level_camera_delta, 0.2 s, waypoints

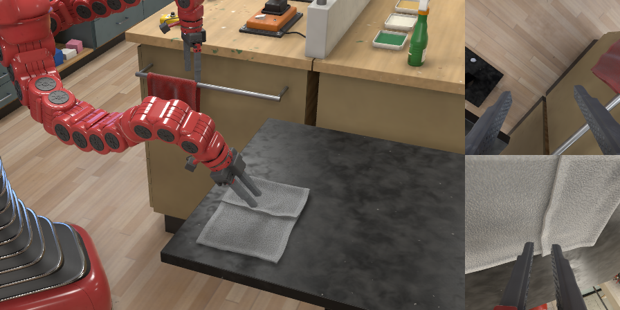R 50 886 1296, 56 82 14, 33 -37 87, 22. L -124 811 1865, 0 100 0, -38 0 92, 80. Camera 1702, 0 51 86, 100 0 0

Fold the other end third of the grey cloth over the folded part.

R478503444482501507500 L500500500500500500500
